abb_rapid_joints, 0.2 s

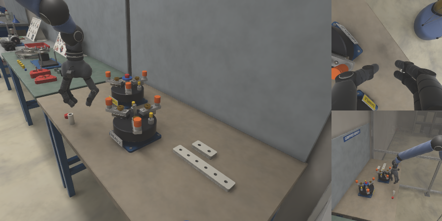R joints 137 4 128 107 39 35 56, 625 -642 145, -2 3 -100, -23 97 3, 40, tips 0 -32 177, 15 31 178, -15 30 178. Torso joints 573. Base. Camera -48 -1140 540, 86 17 -48, 22 -97 5
MoveAbsJ [136.9,4.2,127.8,107.2,38.6,35.4,55.8], vmax, fine, tool0;
g_MoveTo 39.7;
Set_thumb [0.0,-31.8,176.5];
Set_index [15.2,30.6,178.3];
Set_middle [-15.2,30.3,177.8];
Set_torso [573.3];
Set_base [0.0,0.0,0.0];

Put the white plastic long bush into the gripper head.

MoveAbsJ [135.7,1.7,131.2,109.4,37.4,31.6,62.3], vmax, fine, tool0;
g_MoveTo 39.9;
Set_thumb [0.0,-31.9,176.5];
Set_index [15.2,30.7,178.2];
Set_middle [-15.2,30.4,177.8];
